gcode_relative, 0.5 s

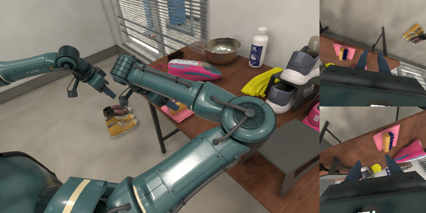R 448 -278 171, 41 -36 -84, 75 65 8, 69. L 509 -29 154, 31 -21 -93, 57 82 0, 29. Camera -18 -404 579, 71 25 -66, 19 -97 -16

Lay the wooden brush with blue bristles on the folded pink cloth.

M2
